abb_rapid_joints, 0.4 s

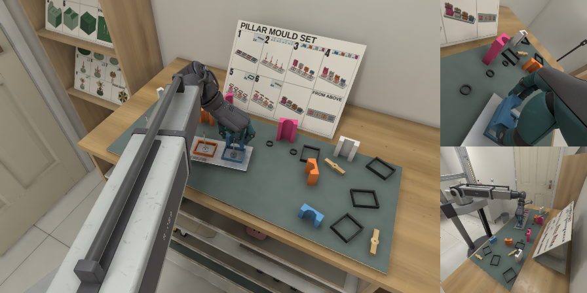R joints -38 83 154 -37 -91 101, 611 298 86, 0 -1 -100, 49 -87 1, 51, tips 15 13 122, 24 79 123, 6 79 123, -8 29 64, -17 31 56. Torso joints 708. Base. Camera 158 -107 710, 46 49 -74, 70 -71 -3
MoveAbsJ [-38.1,83.4,153.9,-36.9,-90.5,100.6], vmax, fine, tool0;
g_MoveTo 50.8;
Set_thumb [15.2,13.0,122.3];
Set_index [23.7,78.9,122.6];
Set_middle [5.8,78.6,123.1];
Set_ring [-7.7,29.1,63.9];
Set_little [-16.7,31.5,56.0];
Set_torso [708.3];
Set_base [0.0,0.0,0.0];

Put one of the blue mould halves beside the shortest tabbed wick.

MoveAbsJ [-38.1,82.9,154.4,-36.6,-90.3,100.6], vmax, fine, tool0;
g_MoveTo 35.8;
Set_thumb [14.2,31.0,119.3];
Set_index [23.1,69.6,121.8];
Set_middle [5.5,67.2,120.7];
Set_ring [-7.9,29.3,62.5];
Set_little [-15.9,31.1,57.6];
Set_base [0.1,0.0,0.0];
